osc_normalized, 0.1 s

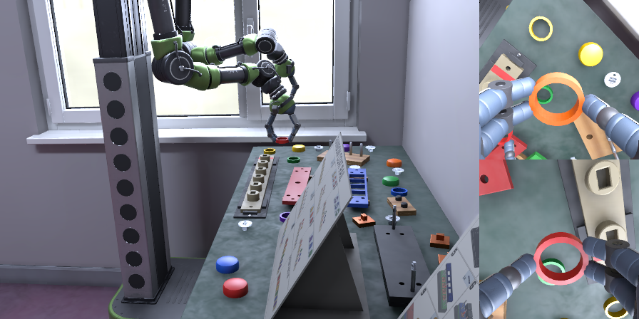R 423 28 114, -1 0 -100, -98 17 1, 39, tips 0 -28 145, 12 28 147, -12 28 147. L 420 203 217, 0 0 -100, 81 59 0, 39, tips 0 27 145, 12 -28 146, -12 -28 146. Base. Camera 535 -1662 557, -15 94 -29, 99 14 -5

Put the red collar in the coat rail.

[-0.062, 0.033, -0.080, 0.000, 0.000, 0.000, 0.62, 0.000, 0.000, 0.000, 0.000, 0.000, 0.000, 0.000, 0.000, 0.000, 0.003, 0.001, -0.002, 0.000, 0.000, 0.000, 0.63, 0.000, 0.000, 0.000, 0.000, 0.000, 0.000, 0.000, 0.000, 0.000, 0.000, 0.000, 0.000]
